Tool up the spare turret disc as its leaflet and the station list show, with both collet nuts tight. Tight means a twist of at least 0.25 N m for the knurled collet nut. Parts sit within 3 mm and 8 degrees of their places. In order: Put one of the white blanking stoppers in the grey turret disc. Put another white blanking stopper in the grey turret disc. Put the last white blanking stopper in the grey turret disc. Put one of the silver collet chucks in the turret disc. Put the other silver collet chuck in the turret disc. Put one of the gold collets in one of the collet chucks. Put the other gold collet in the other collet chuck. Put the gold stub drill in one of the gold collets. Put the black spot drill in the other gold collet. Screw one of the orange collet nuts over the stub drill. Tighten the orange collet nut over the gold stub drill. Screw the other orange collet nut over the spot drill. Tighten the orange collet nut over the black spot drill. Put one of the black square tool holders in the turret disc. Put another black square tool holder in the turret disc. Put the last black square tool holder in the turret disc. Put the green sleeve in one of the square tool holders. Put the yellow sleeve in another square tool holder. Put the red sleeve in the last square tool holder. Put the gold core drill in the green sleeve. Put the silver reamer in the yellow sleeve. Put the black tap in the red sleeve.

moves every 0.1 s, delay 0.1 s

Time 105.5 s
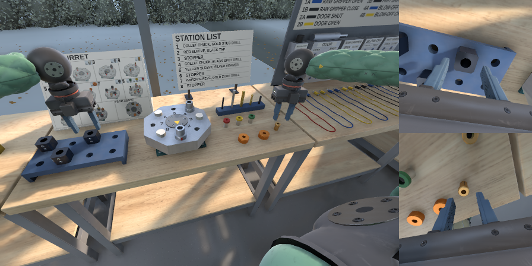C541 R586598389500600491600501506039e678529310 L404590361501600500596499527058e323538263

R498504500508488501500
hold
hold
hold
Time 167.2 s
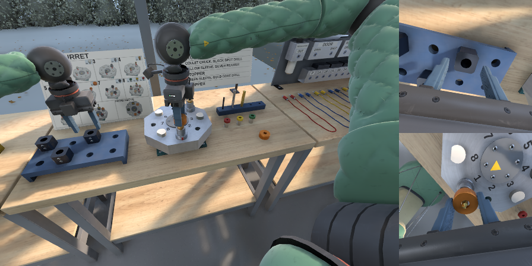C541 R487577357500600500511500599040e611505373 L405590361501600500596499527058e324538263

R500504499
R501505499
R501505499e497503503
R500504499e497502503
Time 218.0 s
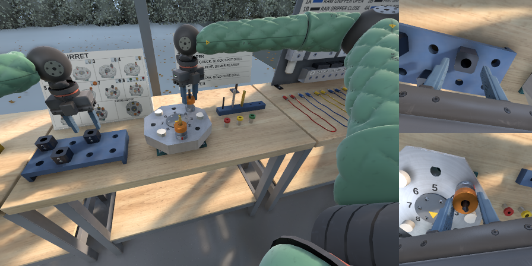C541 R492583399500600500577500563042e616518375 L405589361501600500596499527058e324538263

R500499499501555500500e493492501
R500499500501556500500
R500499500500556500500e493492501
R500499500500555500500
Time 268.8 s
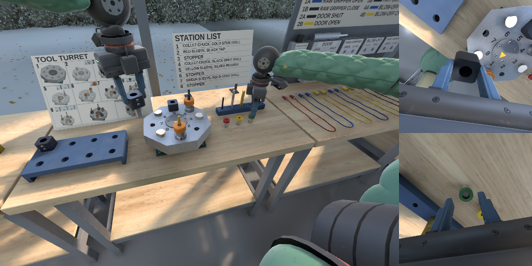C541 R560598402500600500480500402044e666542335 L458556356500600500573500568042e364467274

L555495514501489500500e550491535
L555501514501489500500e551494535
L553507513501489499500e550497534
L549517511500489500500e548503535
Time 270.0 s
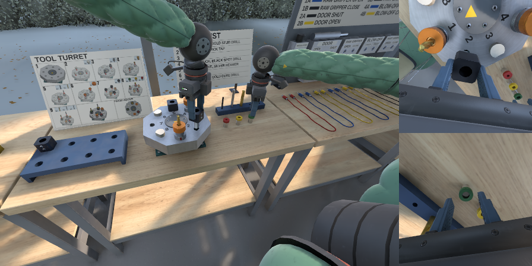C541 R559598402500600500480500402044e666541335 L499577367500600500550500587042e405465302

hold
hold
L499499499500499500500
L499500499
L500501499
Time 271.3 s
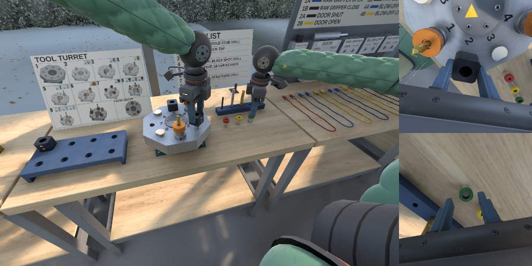C541 R559598402500600500480500402044e666541335 L499582367501600500549500587042e405467304

L499503499
L499503499
L499503499
L499503499
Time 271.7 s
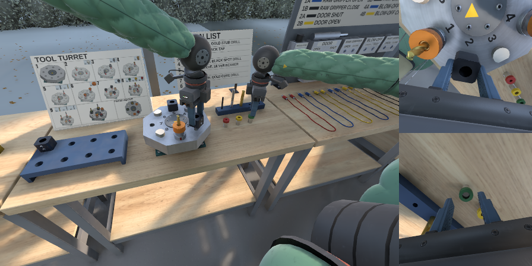C541 R559598402500600500480500402044e666541335 L499584368501600500549500587042e405469305

L499503499
L499503499
L499503499
L499503499e508504506
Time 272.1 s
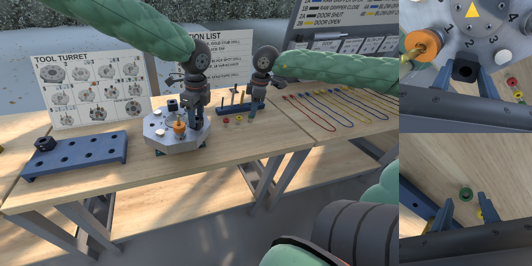C541 R559598402500600500480500402044e666541335 L499586368501600500549500587042e405470306

L499503499e508504506
L500503499e507505507
L499503499e505508508
L499501499
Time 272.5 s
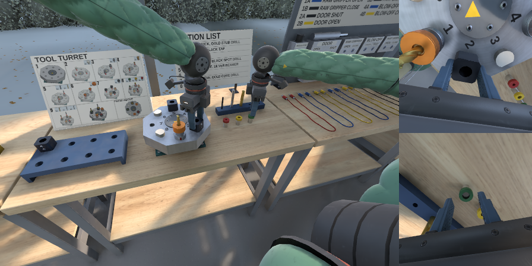C541 R559598402500600500480500402044e666541335 L499589368501600500549500587042e407470307

L499497499
hold
hold
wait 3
L499498499501500501510
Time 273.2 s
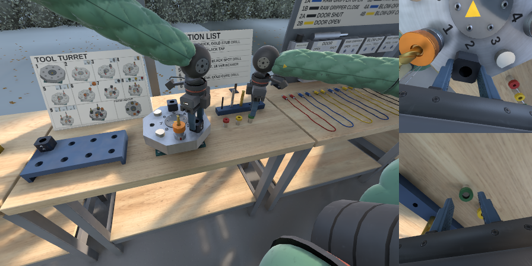C541 R559598402500600500480500402044e666541335 L499589368501600500549500587042e407470307

L499497499501500501509
hold
L500496498500500500500
L500488498
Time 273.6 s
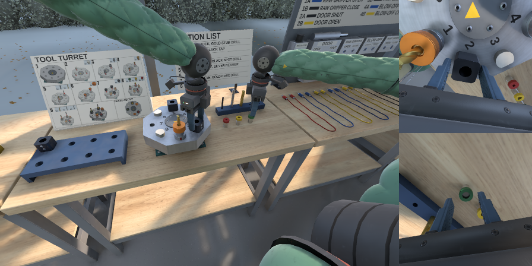C541 R559598402500600500480500402044e666541335 L499589368500600501549500587051e407469307

L499476498500500500507
L494460498500501500500e492492490
L487451497500502500500e485489485
L475450496500504500500e474491480
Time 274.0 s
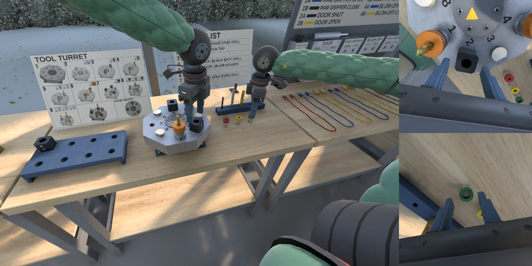C541 R559598402500600500480500402044e666541335 L497577367500600500550500587058e405466303

L462457494500506500500e465496479
L451468493500508500500e458502478
L445477493500510500500e456506478
L441488492499510500500e455511479
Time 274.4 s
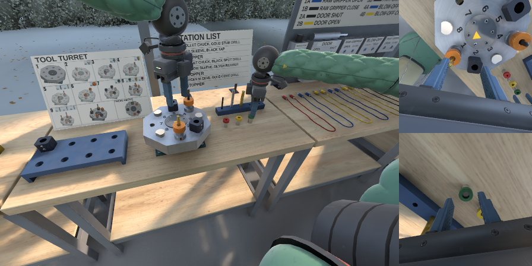C541 R559598402500600500480500402044e666541335 L481562365500600501558499582058e391462292

L442494492499510500500e457514480
L442499491500510500500e457516480
L441502491500510500500e458518480
L441504492500510501500e460520480
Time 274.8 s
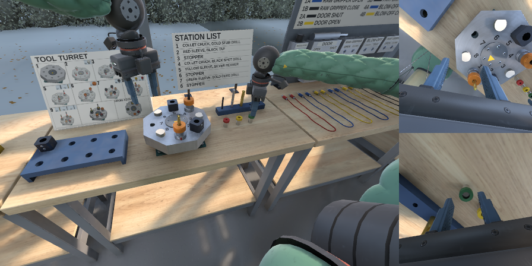C541 R560598402500600500480500402044e666542335 L458560362501600501569499572058e371466280

L441507492500510501500e462522479
L442509492500510500500e464523479
L443511492499510500500e466523479
L443513492500510501500e468524479
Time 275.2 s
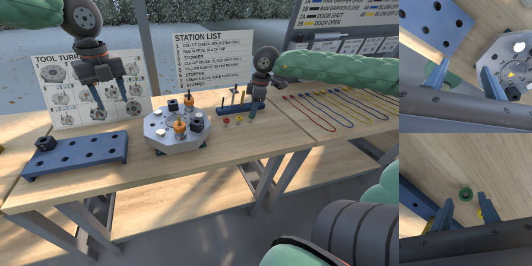C541 R560598403500600500480500402044e667542335 L434564359501600500579499561058e354474269

L444514492500510501500e469525478
L444514492500509500500e471525478
L444516492500509500500e473525478
L443518492500510500500e474526478
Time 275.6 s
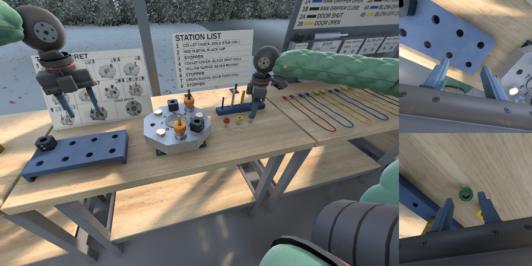C541 R560598403500600500480500402044e667542335 L411570357501600500587499550058e341483257

L443519492500510501500e476526479
L445520492500509501500e478526480
L446522492500509501500e480526481
L449522493500509500500e483524483
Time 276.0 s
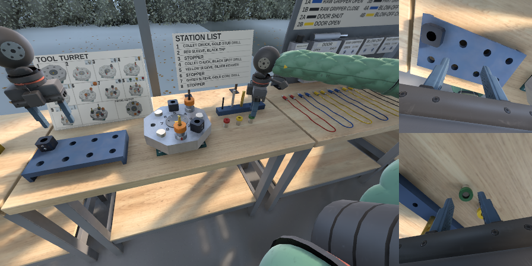C541 R560598403500600500480500402044e667542335 L388579354500600500593500537058e330494246

L454521494500508500500
L466520495500506500500e487527492
L478515496500504501500e489528498
L489509497e493520501
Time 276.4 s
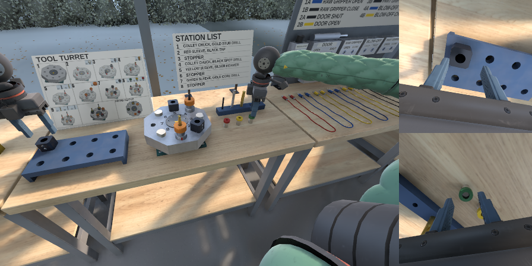C541 R560598403500600500480500402044e667542335 L372588352501600500596499527058e323504238

hold
hold
hold
hold
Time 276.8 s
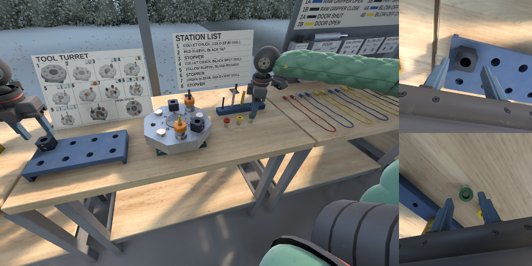C541 R560598403500600500480500402044e667542335 L370589351500600500596500527058e321508237

L499505499
L499511500
L499517500
L500519499
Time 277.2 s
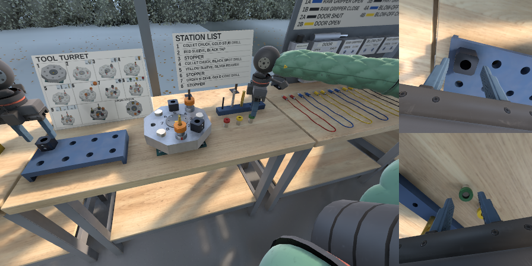C541 R560598403500600500480500402044e667542335 L370592352500600500596500527058e321509238

L500514498
hold
hold
L500499499501500500460
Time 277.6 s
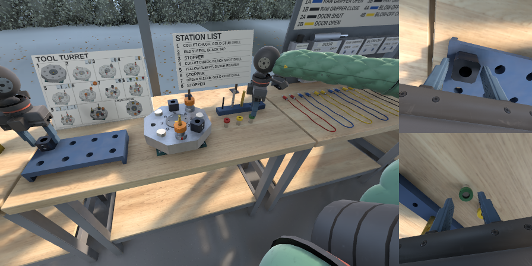C541 R560598403500600500480500402044e667542335 L370597352500600500596500527058e321512239

L500500499501500500460
L499500499500500500460
L499500498500500500460
L500500498500500500490
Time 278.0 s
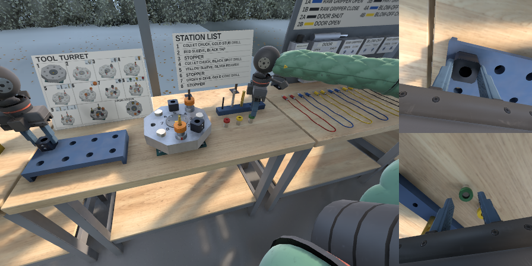C541 R560598403500600500480500402044e667542335 L370597352500600500596500527042e321512239

L500500498500500500490
L500500499500500500490
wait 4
L499490498e502495503
L499481498e503492502
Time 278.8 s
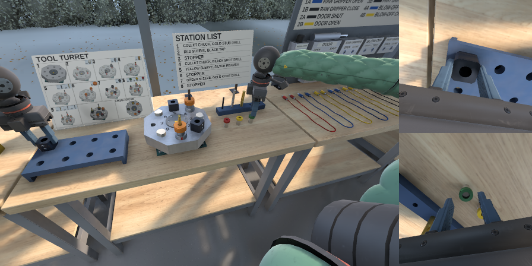C541 R560598403500600500480500402044e667542335 L370597352500600500596500527042e321512239

L500470499e504489501
L503464500500501500500e504489502
L517464503500508500500e507487511
L533467507500517499500e511486522
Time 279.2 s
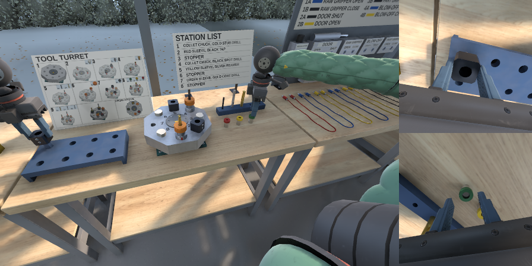C541 R561598403500600500480500402044e667542335 L370588351500600500596500526042e322508237

L546474510500524500500e515486531
L550480512500526500500e516489536
L554485512500527500500e518491540
L553487511500528500500e519492540
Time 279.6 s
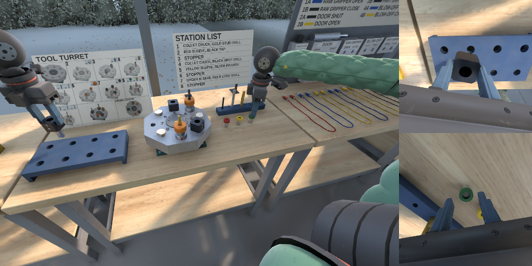C541 R560598403500600500480500402044e667542335 L387578356500600500600500497042e326502246

L554489510500528500500e520494541
L554489511500528499500e522495542
L555491512500529499500e524496544
L555493512500528500500e525499544
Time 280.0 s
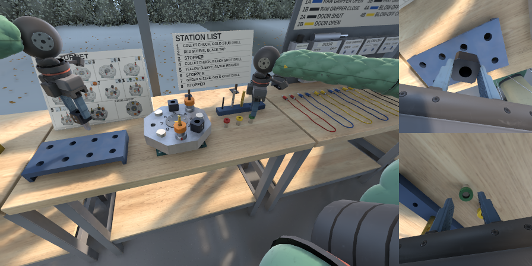C541 R560598403500600500480500402044e667542335 L409574361500600500591500459042e334498261

L554495512501528500500e527500544
L555495512501529500500e529501544
L555497512500529499500e530504545
L554500511500528499500e531506544
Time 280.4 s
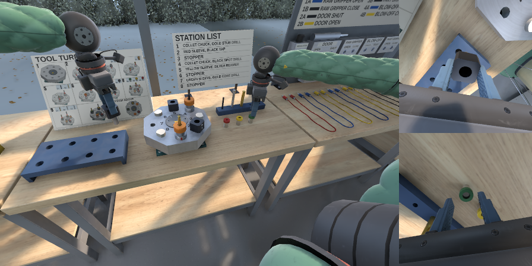C541 R560598402500600500480500402044e667542335 L431572367500600500567500426042e344497277

L550503511500526500500e531508542
L544506509501523500500e530510538
L533509507501517500500e523511530
L518510503500510499500e514511520
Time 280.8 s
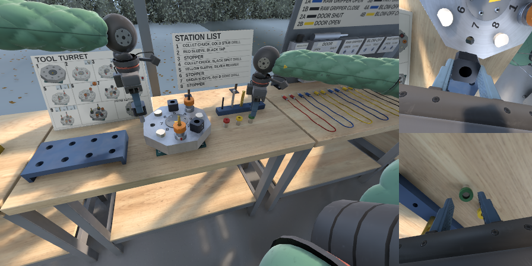C541 R560598402500600500480500402044e667542334 L452574372500600500535500406042e355499292

L507506500
L502500499
hold
hold
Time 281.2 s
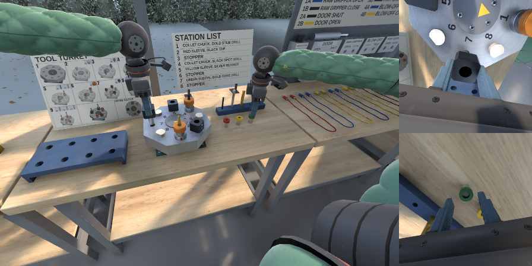C541 R560598402500600500480500402044e667542334 L457578373501600500527499404042e358501296

hold
L499499499501500501500
hold
L499501498
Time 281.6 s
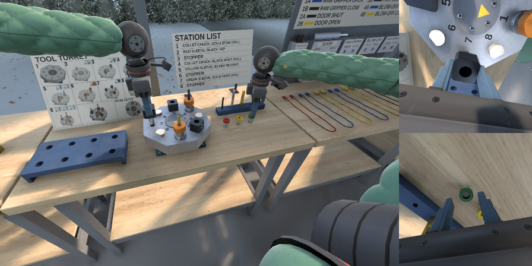C541 R560598402500600500480500402044e667542334 L457578373500600500527500404042e358500296

L499502499
L499503499
L499503499
L500503498
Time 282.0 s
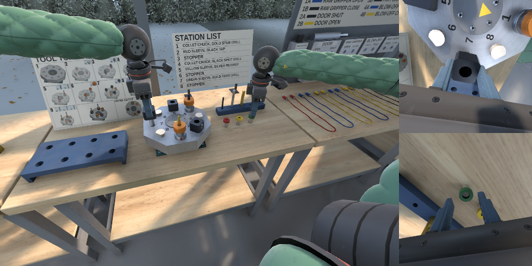C541 R560598402500600500480500402044e667542334 L457580373500600500527500404042e358501297

L499504499
L499504499
L499503499
L499502499
